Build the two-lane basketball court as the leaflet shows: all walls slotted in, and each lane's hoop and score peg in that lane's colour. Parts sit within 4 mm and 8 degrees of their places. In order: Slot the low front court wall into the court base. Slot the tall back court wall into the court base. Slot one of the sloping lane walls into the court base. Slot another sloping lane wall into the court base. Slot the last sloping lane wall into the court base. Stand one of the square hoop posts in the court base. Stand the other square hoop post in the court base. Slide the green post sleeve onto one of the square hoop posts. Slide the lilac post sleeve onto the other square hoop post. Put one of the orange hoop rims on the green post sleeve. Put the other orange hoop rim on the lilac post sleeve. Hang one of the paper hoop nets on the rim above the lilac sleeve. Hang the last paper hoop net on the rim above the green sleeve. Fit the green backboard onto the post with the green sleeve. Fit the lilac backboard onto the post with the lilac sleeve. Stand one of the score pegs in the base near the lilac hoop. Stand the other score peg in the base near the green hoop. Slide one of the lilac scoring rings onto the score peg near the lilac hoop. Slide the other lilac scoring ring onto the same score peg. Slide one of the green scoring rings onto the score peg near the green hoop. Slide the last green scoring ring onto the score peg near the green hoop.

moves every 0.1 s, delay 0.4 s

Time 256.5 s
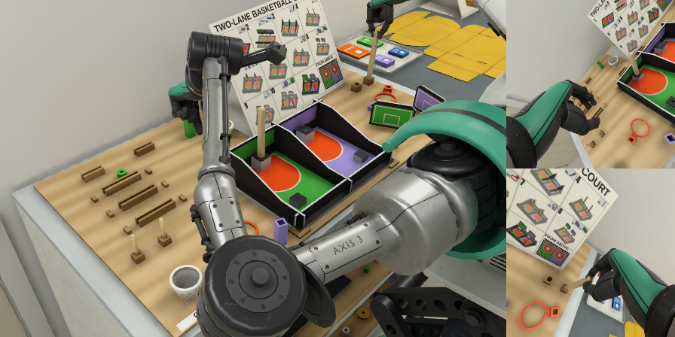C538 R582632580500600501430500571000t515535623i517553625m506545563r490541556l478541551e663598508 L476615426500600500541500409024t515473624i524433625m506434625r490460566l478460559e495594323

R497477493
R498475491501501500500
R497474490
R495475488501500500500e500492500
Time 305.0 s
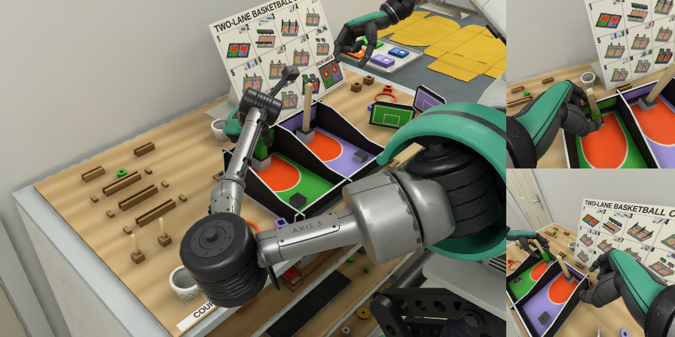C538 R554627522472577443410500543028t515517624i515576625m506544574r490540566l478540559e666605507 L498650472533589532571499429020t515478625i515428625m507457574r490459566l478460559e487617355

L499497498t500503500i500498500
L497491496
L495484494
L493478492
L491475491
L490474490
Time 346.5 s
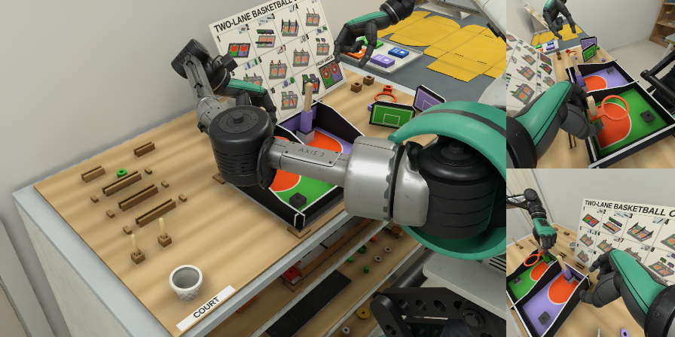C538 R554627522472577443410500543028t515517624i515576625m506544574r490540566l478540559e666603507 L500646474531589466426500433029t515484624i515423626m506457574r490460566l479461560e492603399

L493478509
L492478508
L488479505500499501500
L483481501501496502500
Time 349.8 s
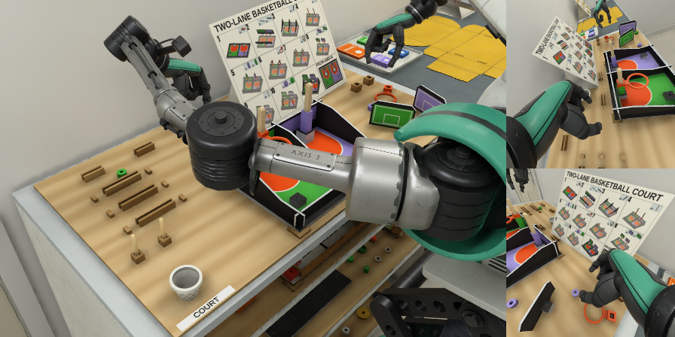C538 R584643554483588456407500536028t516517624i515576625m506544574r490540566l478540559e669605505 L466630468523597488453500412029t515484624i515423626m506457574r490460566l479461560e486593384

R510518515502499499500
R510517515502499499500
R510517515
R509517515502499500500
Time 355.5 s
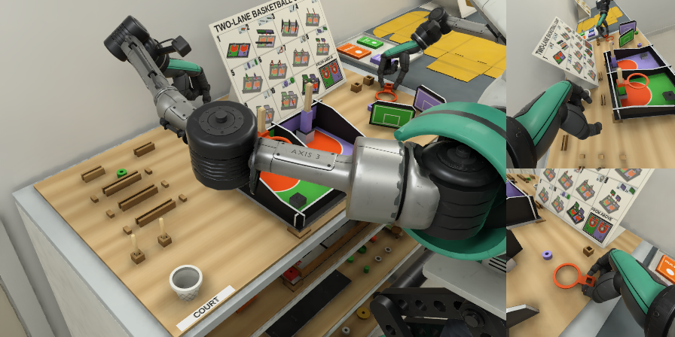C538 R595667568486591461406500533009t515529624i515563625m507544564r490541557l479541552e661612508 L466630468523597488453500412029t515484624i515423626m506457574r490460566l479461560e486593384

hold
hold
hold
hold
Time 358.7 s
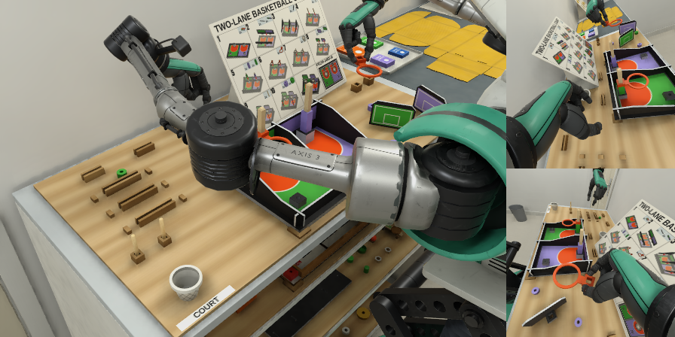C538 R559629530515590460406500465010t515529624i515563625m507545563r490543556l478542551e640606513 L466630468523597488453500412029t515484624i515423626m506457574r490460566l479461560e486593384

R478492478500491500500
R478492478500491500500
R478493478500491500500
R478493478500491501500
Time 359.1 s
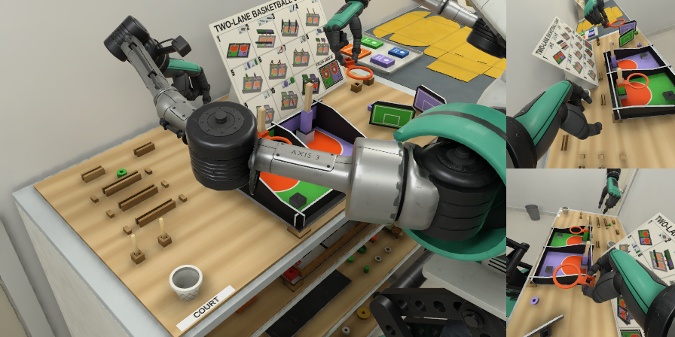C538 R549626521521590462411501453010t515529624i515563625m507545563r490543556l478542551e630605513 L466630468523597488453500412029t515484624i515423626m506457574r490460566l479461560e486593384

R478493478500492501500
R479494479500492500500
R481497482500493500500
R483500485500494500500
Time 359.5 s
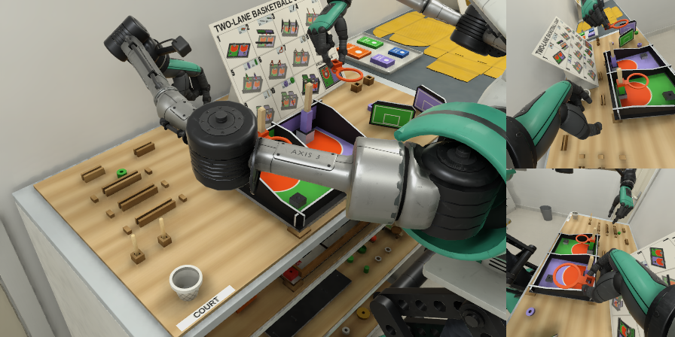C538 R541623512525590465418500443010t515529624i515563625m507545563r490543556l478542551e620604512 L466630468523597488453500412029t515484624i515423626m506457574r490460566l479461560e486593384

R486503488500495500500
R488504490500497500500
R490505492500498500500
R491505493500498500500e492497497
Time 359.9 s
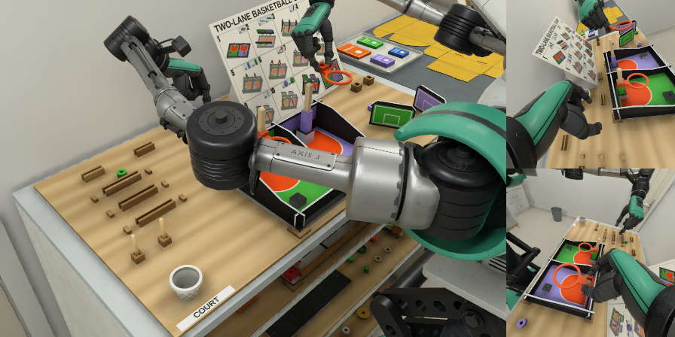C538 R533622505528590468424500435010t515529624i515563625m507545563r490543556l478542551e610603509 L466630468523597488453500412029t515484624i515423626m506457574r490460566l479461560e486593384

R494504495500498500500
R496502497
R498501498
hold
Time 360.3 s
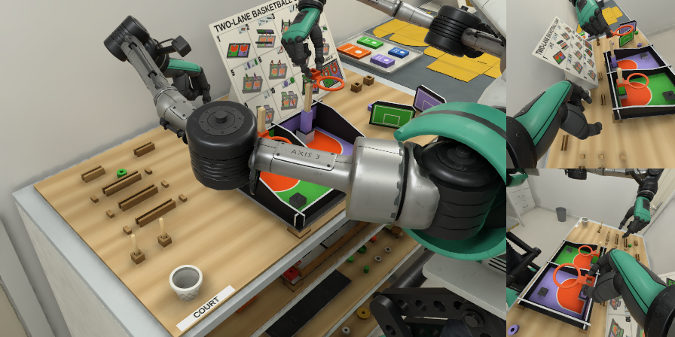C538 R528625501530590469427501431010t515529624i515563625m507545563r490543556l478542551e605602507 L466630468523597488453500412029t515484624i515423626m506457574r490460566l479461560e486593384

hold
hold
hold
hold
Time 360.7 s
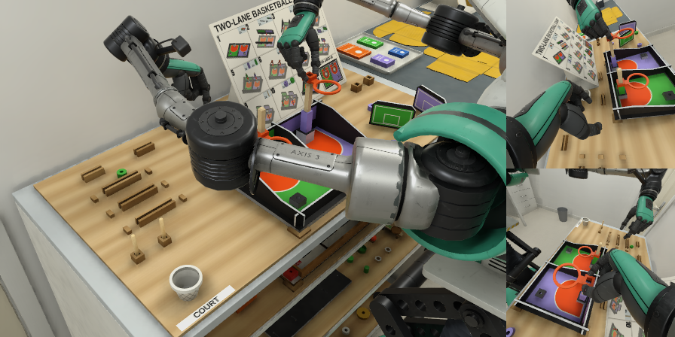C538 R527625500530590469428501431010t515529624i515563625m507545563r490543556l478542551e604602507 L466630468523597488453500412029t515484624i515423626m506457574r490460566l479461560e486593384

hold
R501501500
R501502500
R501503500
R500503500
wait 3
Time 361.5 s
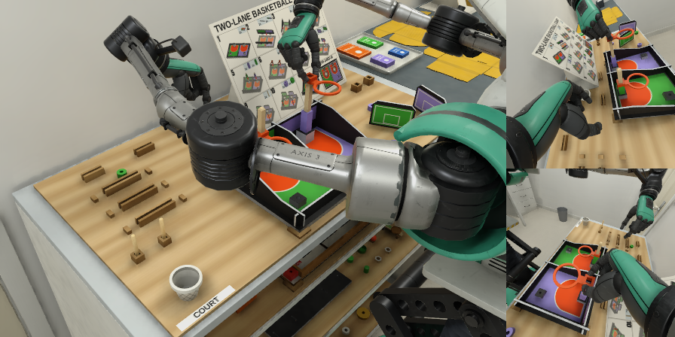C538 R528626500530590469428501431010t515529624i515563625m507545563r490543556l478542551e604603507 L466630468523597488453500412029t515484624i515423626m506457574r490460566l479461560e486593384

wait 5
R501500500
R501501500
R501502500
R500502500
R500502500
R500503499
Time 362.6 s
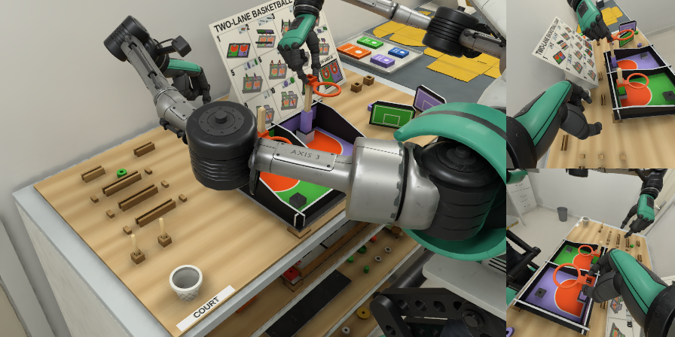C538 R528627500530590469428501431010t515529624i515563625m507545563r490543556l478542551e604603507 L466630468523597488453500412029t515484624i515423626m506457574r490460566l479461560e486593384

R501503499
R501502500
hold
R500500500
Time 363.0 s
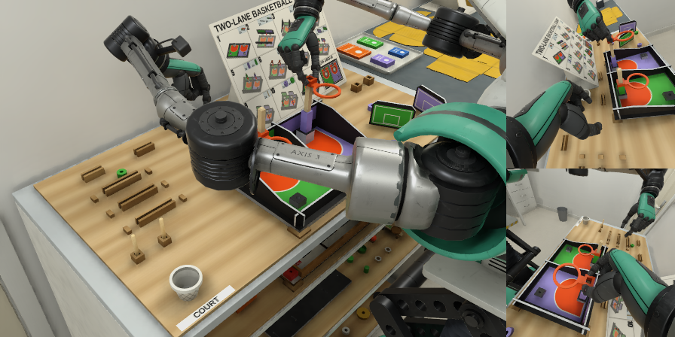C538 R528628500530590469428501431010t515529624i515563625m507545563r490543556l478542551e604604507 L466630468523597488453500412029t515484624i515423626m506457574r490460566l479461560e486593384

hold
hold
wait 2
R500501500
R500503500
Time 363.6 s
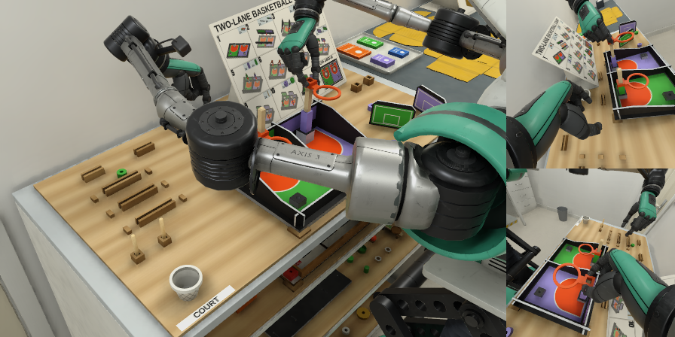C538 R528629500530590469428501431010t515529624i515563625m507545563r490543556l478542551e604604507 L466630468523597488453500412029t515484624i515423626m506457574r490460566l479461560e486593384

R500504500
R501505500
R501506500
R501507500
R500509500
R500510500
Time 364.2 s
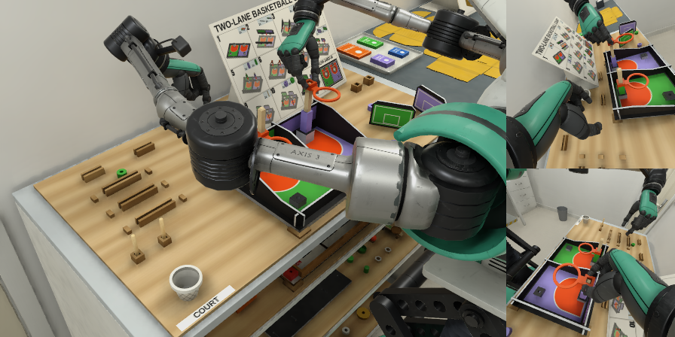C538 R528630500530590469428501431010t515529624i515563625m507545563r490543556l478542551e605605507 L466630468523597488453500412029t515484624i515423626m506457574r490460566l479461560e486593384

R500511500
R500511500
R500511499
R501511499
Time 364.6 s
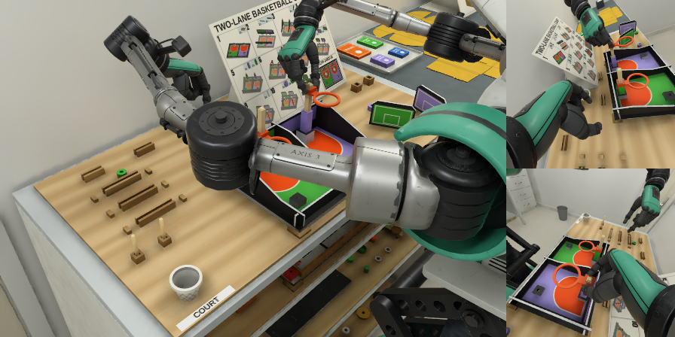C538 R528635500530590469428501431010t515529624i515563625m507545563r490543556l478542551e605607507 L466630468523597488453500412029t515484624i515423626m506457574r490460566l479461560e486593384

R501511500
R500511500
R500510500
R500509500
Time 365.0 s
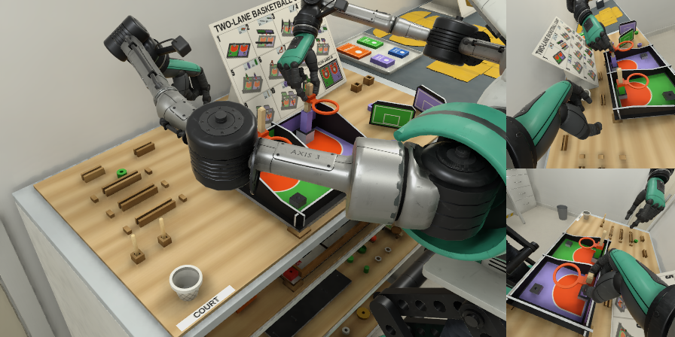C538 R528640500530590469428501431010t515529624i515563625m507545563r490543556l478542551e605609506 L466630468523597488453500412029t515484624i515423626m506457574r490460566l479461560e486593384

R500507500
R500505500
R500504500
R501503500
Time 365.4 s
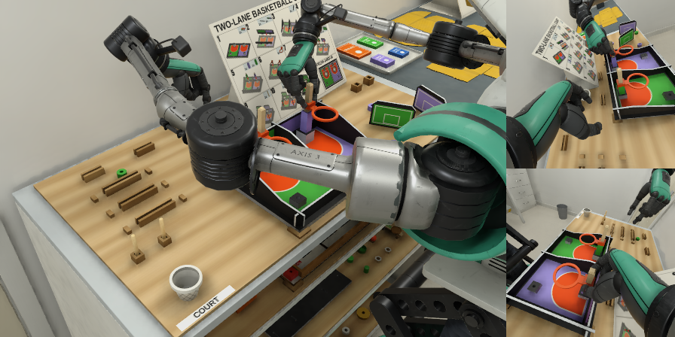C538 R528644500530590469428501431010t515529624i515563625m507545563r490543556l478542551e606611506 L466630468523597488453500412029t515484624i515423626m506457574r490460566l479461560e486593384

hold
hold
R500500500
hold
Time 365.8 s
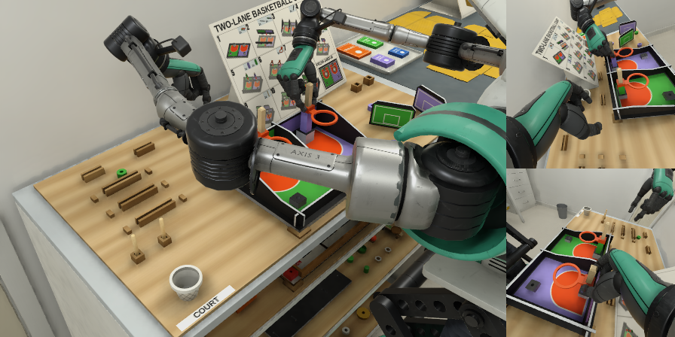C538 R528646500530590469428501431010t515529624i515563625m507545563r490543556l478542551e606612506 L466630468523597488453500412029t515484624i515423626m506457574r490460566l479461560e486593384

hold
Rt500508498i501493498
Rt500503499i500498499
Rt500499500i500501500
Rt500498500i500501500
Rt500498500i500501500
Rt500498500i500502500
Rt500495500i500505500m500500502r500499501l500499501
Rt500490500i500510500m500499506r500497503l500500503
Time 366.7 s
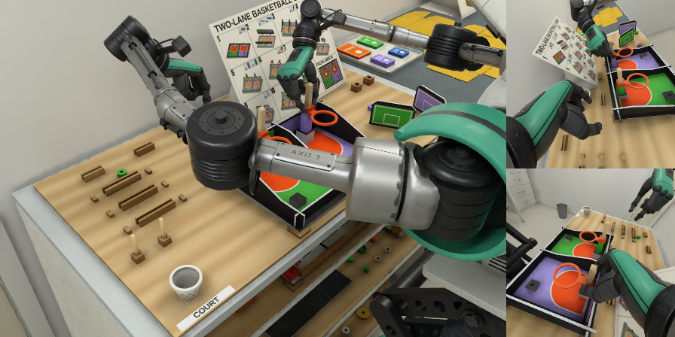C538 R528646500530590469428501431012t515528624i515565625m507545563r490543556l478542551e606612506 L466630468523597488453500412029t515484624i515423626m506457574r490460566l479461560e486593384

Rm500498507r500498506l500499504
Rt500495500m500499507l501497504
Ri500502500m500500506r500500503l501498504
Rr500500502l501499504
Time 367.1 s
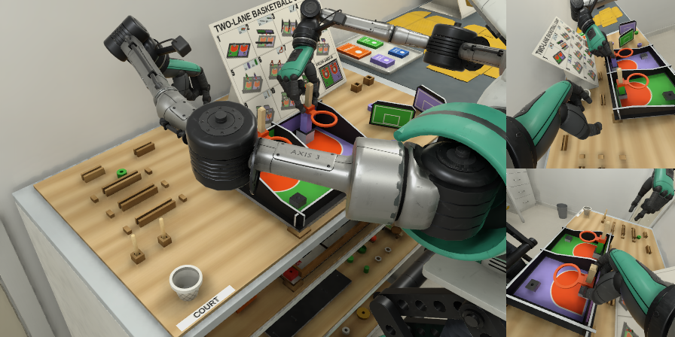C538 R528646500530590469428501431020t515522624i515571625m507544565r490541557l478541552e606612506 L466630468523597488453500412029t515484624i515423626m506457574r490460566l479461560e486593384

Rr500500502
Rr500500502
Rr500500502l500500501
Rr500500502
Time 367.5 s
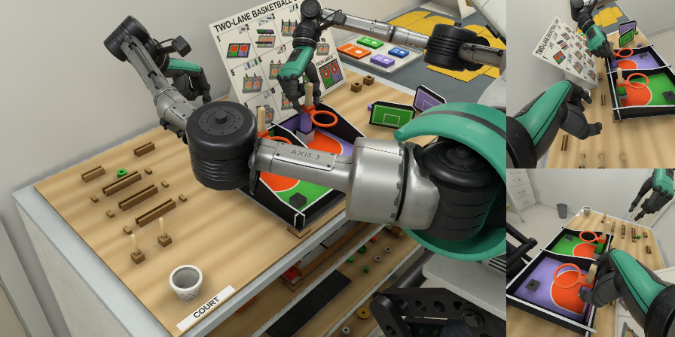C538 R528646500530590469428501431027t515517624i515576625m507543574r490540563l479539558e606612506 L466630468523597488453500412029t515484624i515423626m506457574r490460566l479461560e486593384

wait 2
R498494502
R496487504
R494481505
R493477506
R492475508
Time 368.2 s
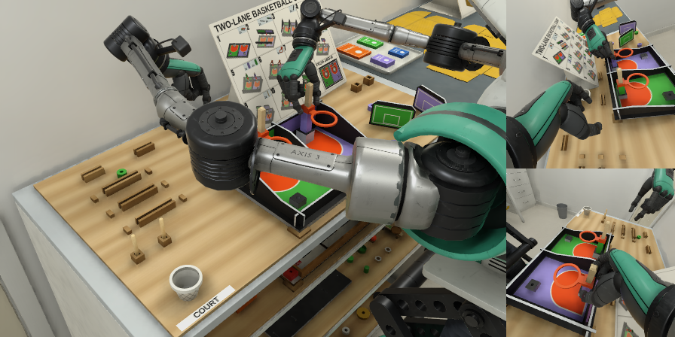C538 R527645501530590469428501431027t515517624i515576625m507544574r490540566l479539560e605611506 L466630468523597488453500412029t515484624i515423626m506457574r490460566l479461560e486593384

R492475509
R493475509500501500500
R497476510500502500500
R510482513500507500500e513491509
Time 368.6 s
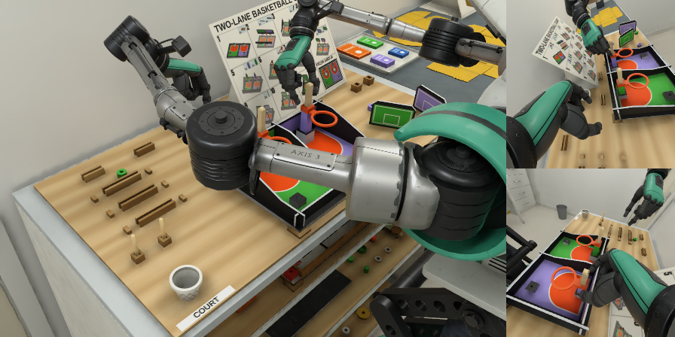C538 R525637503530590469428500431027t515517624i515576625m507544574r490540566l479539560e600606504 L466630468523597488453500412029t515484624i515423626m506457574r490460566l479461560e486593384

R523490516500512500500e537503520
R533497519500515500500e550511522
R536501518499515500500e552513519
R537502517499516500500
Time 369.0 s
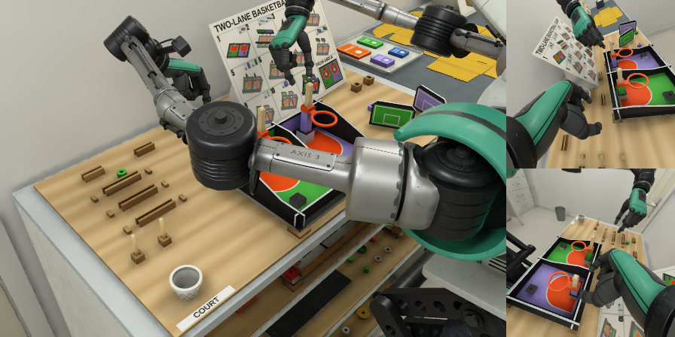C538 R524626508529590468424500434027t515517624i515576625m507544574r490540566l479539560e598599504 L466630468523597488453500412029t515484624i515423626m506457574r490460566l479461560e486593384

R536503517499516500500
R536500517499516500500
R537502517499516500500
R537502518499516500500
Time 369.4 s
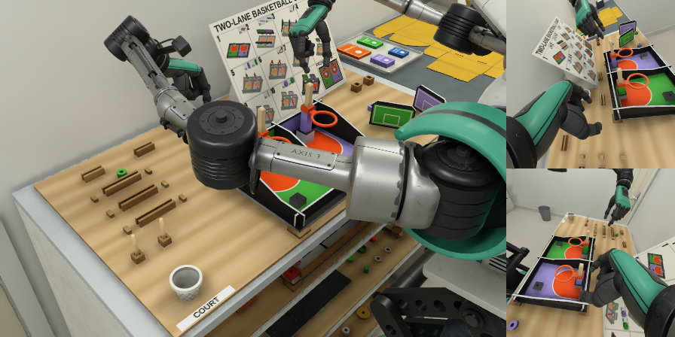C538 R538627516521590462412500453027t515517624i515576625m507544574r490540566l479539560e620604512 L466630468523597488453500412029t515484624i515423626m506457574r490460566l479461560e486594384

R537502517499515499500
R536505515499515499500
R535509513500515500500e546494490
R534514509500515500500
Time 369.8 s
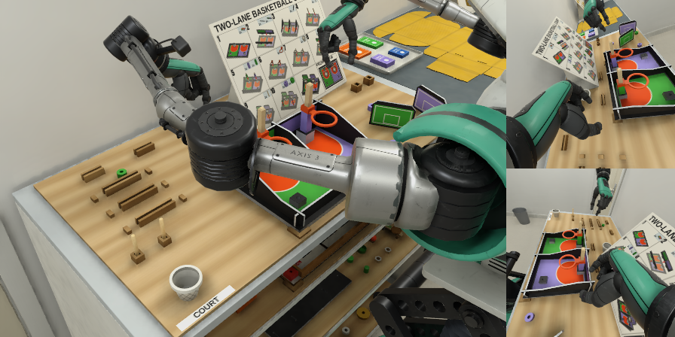C538 R551627522512590458404500473027t515517624i515576625m507544574r490540566l479539560e641607513 L466630468523597488453500412029t515484624i515423626m506457574r490460566l479461560e486593384

R532517506500514500500
R528521503499513500500
R525524501499512500500
R524525499500511500500
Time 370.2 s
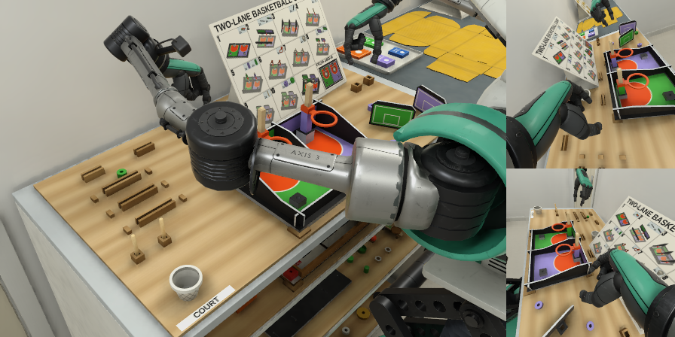C538 R568631529501590456400500498027t515517624i515576625m507544574r490540566l479539560e661605509 L466630468523597488453500412029t515484624i515423626m506457574r490460566l479461560e486593384

R523525498500510500500
R523526498500510500500
R522525498500510500500
R518519499500508500500
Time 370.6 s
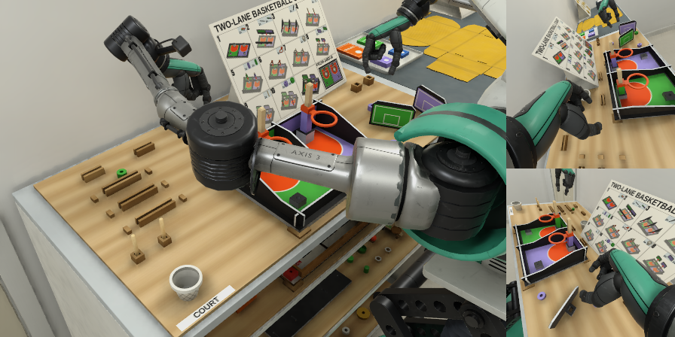C538 R579641530493589456401500517027t515517624i515576625m507544574r490540566l479539560e676601502 L466630468523597488453500412029t515484624i515423626m506457574r490460566l479461560e486593384

R512513499500506500500
R506507499
hold
hold
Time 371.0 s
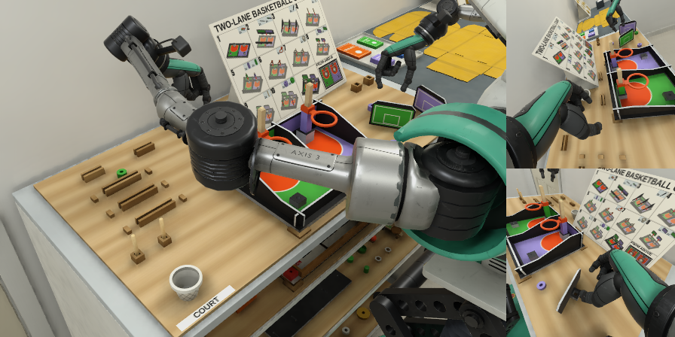C538 R587650529487589457404500529027t515517624i515576625m507544574r490540566l479539560e684595496 L466630468523597488453500412029t515484624i515423626m506457574r490460566l479461560e486593384

hold
hold
L500500503500496501500t500505500i500494500
L501502507500493502500t500511500i500489500
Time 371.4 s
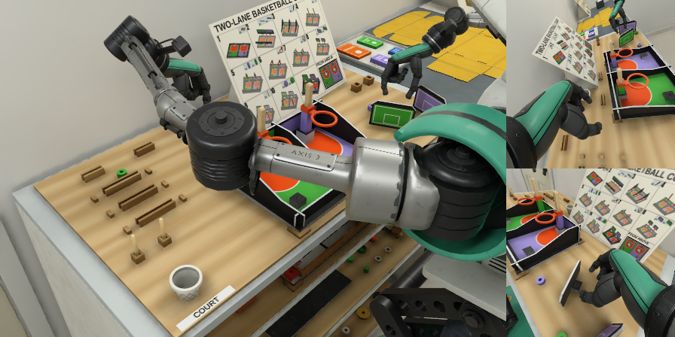C538 R589653529485589457405500533027t515517624i515576625m507544574r490540566l479539560e685594495 L466630468523597488453500412029t515484624i515423626m506457574r490460566l479461560e486593384

L502503510500489503500t500514500i500486500
L503504513500487503500
L502504515501485504500
L501504515501485505500
L502504515501485505500e499495494
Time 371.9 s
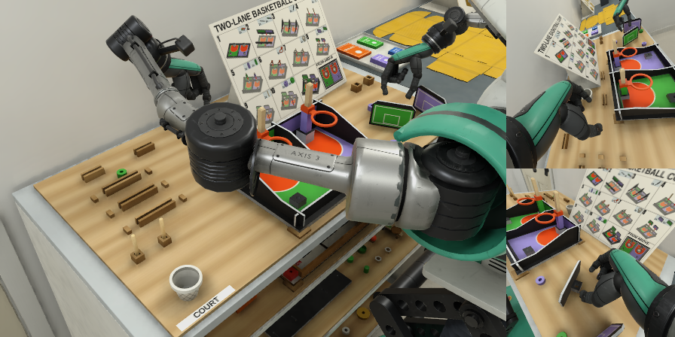C538 R589653529485589457405500533027t515517624i515576625m507544574r490540566l479539560e685594495 L466631471521597490462499408044t515493624i515412626m506457574r490460566l479461560e485593383

L502504515501485504500e499494496
L502504514501485504500
L502505514500485504500
L502504515501485505500
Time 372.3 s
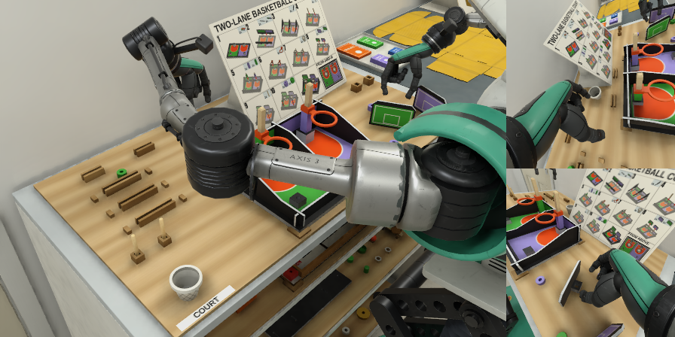C538 R589653529485589457405500532027t515517624i515576625m507544574r490540566l479539560e685593495 L467632477517598494480498402051t515499624i515408626m506457574r490460566l479461560e485593380

L502505515501485505500
L503505514500485505500
L504507514500485504500
L504508514500485504500
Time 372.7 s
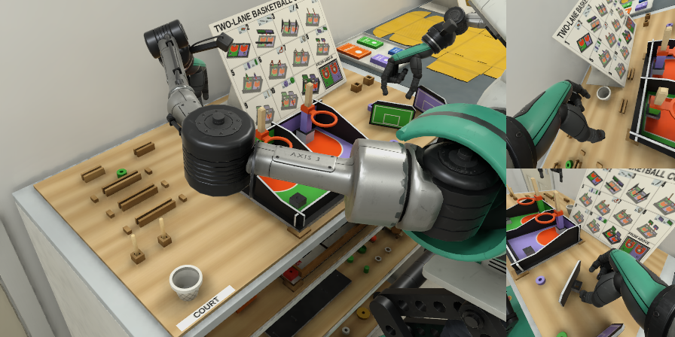C538 R589653529485589457405500533027t515517624i515576625m507544574r490540566l479539560e685594495 L467634483513599498503497400051t515499624i515408626m506457574r490460566l479461560e485591380

L503509514499485504500e505491513
L504509514499485505500
L504510514499485505500
L506513513498485504500
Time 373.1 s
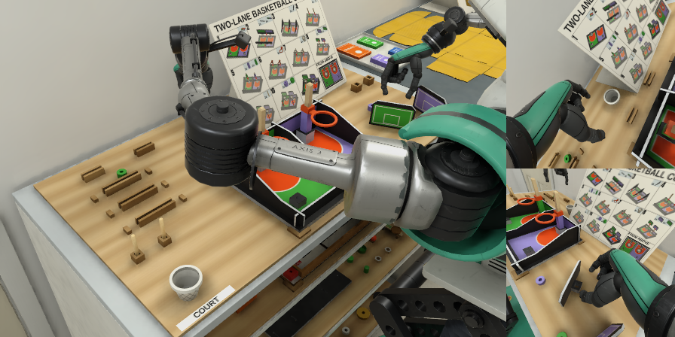C538 R589653529485589457405500533027t515517624i515576625m507544574r490540566l479539560e685594495 L468638490506600500528499404051t515499624i515408626m506457574r490460566l479461560e486588383

L506513512498485504500
L506514512498485504500
L506515512497485504500
L506515512497485504500
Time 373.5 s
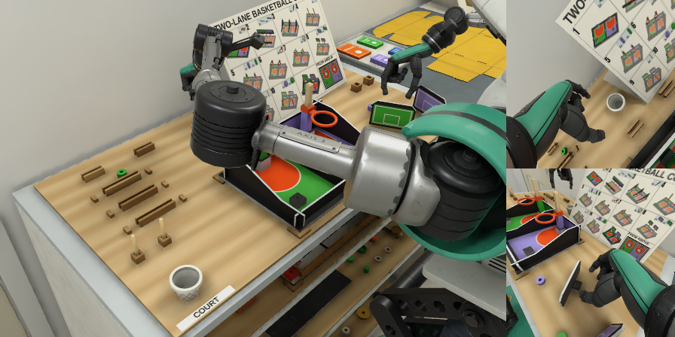C538 R589653529485589457405500532027t515517624i515576625m507544574r490540566l479539560e685594495 L470643496500600498549499413051t515499624i515408626m506457574r490460566l479461560e488586391

L506515512498486504500
L505512509498489503500
L504508506499492503500e511501516
L502503503e506498508
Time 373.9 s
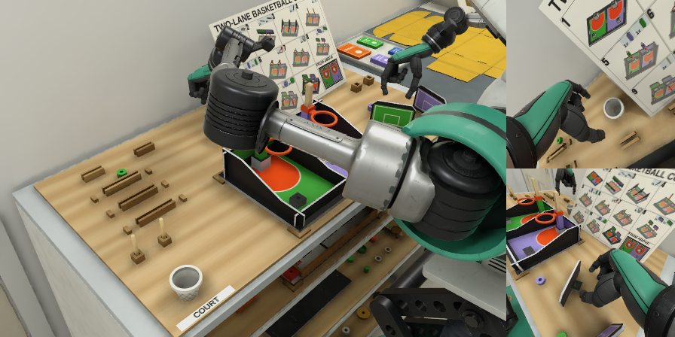C538 R589653529485589457405500532027t515517624i515576625m507544574r490540566l479539560e685594495 L472649501495600494567499426051t515499624i515408626m506457574r490460566l479461560e493587401

L501500501500499501500
hold
hold
hold
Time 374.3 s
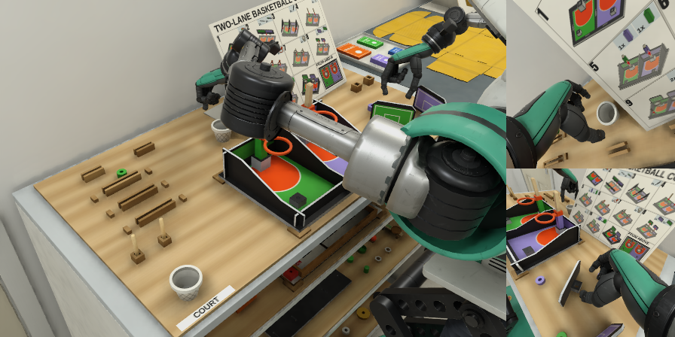C538 R589653529485589457405500532027t515517624i515576625m507544574r490540566l479539560e685593495 L474653504492599491575500434051t515499624i515408626m506457574r490460566l479461560e498587408

L500503499
L501507500
L501511500
L502513501500500499500
L502514501
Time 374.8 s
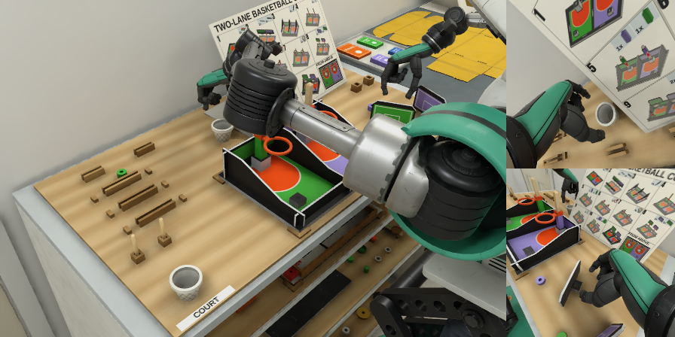C538 R589653529485589457405500532027t515517624i515576625m507544574r490540566l479539560e685593495 L474653504492599491576500434051t515499624i515408626m506457574r490460566l479461560e498588408

L502514501
L502511501
L501507500499500500500
L501503500
